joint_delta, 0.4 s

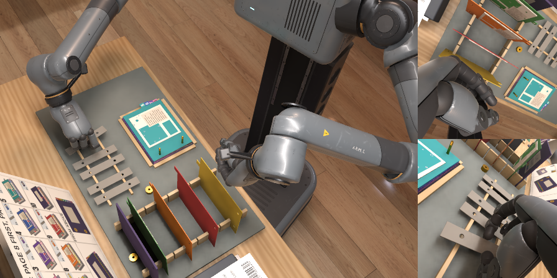R joints 17 51 -23 92 84 -68 -59, 532 -278 31, 0 0 -100, 28 96 0, 7, tips 16 29 108, 25 61 109, 6 45 64, -14 42 57. L joints 30 57 -23 125 99 -91 111, 432 85 257, -50 -79 -36, -34 -20 92, 5, tips 17 -36 124, 24 -58 124, 6 -58 124, -14 -58 121. Torso joints 730. Camera 903 357 1091, -47 -31 -83, -63 77 6

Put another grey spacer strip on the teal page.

R487520515544504491528493t503512495i499490495m500500500r500500500 L500500500501500500500500t501499500i500501500m500500500r500500500
